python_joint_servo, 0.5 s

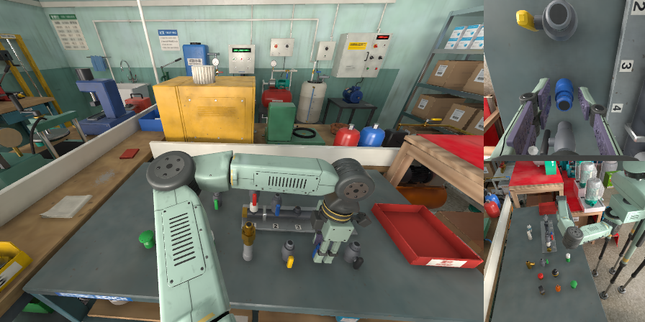R joints -31 104 79 126 72 90 -5, 532 -214 45, 0 0 -100, 100 -4 0, 40. Torso joints 616. Base. Camera 245 2 517, 84 1 -54, 2 -100 0
arm.servo_j([-0.535, 1.819, 1.382, 2.202, 1.258, 1.573, -0.080])
arm.gripper.move(0.040)
torso.move(0.616)
base.move(0.000, 0.000, 0.000)

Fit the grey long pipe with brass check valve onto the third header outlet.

arm.servo_j([-0.537, 1.839, 1.343, 2.188, 1.219, 1.596, -0.075])
